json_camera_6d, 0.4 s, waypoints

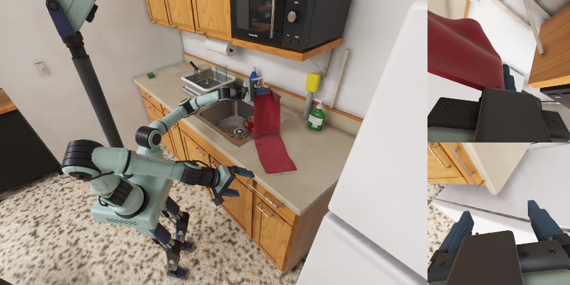R 110 156 805, 84 25 49, 47 -77 -43, 94. L 278 -267 1098, 100 -8 -1, -8 -96 -28, 8. Camera 1706, -10 -77 -63
{"right": {"position": [0.110, 0.156, 0.805], "rotation": [-0.270, -0.586, 0.764, 0.473, -0.772, -0.425], "gripper": 0.094}, "left": {"position": [0.278, -0.267, 1.098], "rotation": [-0.008, -0.279, 0.960, -0.077, -0.957, -0.279], "gripper": 0.008}}

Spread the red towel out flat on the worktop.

{"right": {"position": [0.109, 0.155, 0.805], "rotation": [-0.270, -0.586, 0.764, 0.472, -0.772, -0.425], "gripper": 0.094}, "left": {"position": [0.267, -0.363, 1.128], "rotation": [-0.008, -0.159, 0.987, -0.116, -0.980, -0.159], "gripper": 0.000}}
